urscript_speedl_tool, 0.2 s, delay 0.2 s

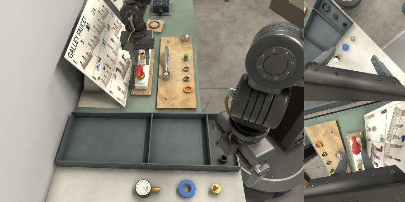R -84 620 680, 0 100 0, -100 0 3, 40. L 147 523 241, 0 100 0, 43 0 -90, 110. Camera 761, -5 78 62, 100 7 0

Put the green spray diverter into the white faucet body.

speedl(in_tool([-0.102, -0.149, -0.009, 0.00, -0.01, -0.14]), a=5) # right
rq_move(162) # right
speedl(in_tool([0.000, 0.000, 0.000, 0.00, 0.00, 0.00]), a=5) # left
rq_move(0) # left
